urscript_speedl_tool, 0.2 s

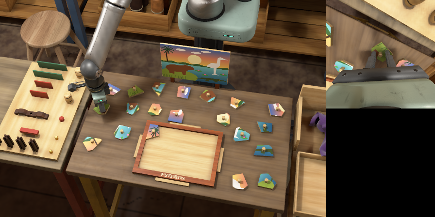R -313 1457 1056, 0 100 0, -30 0 95, 28. Base. Camera 1480, -4 81 58, 100 5 0

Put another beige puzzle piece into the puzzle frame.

speedl(in_tool([0.000, 0.001, 0.005, 0.00, 0.00, 0.00]), a=5)
rq_move(191)
set_base([0.000, 0.000, 0.00])
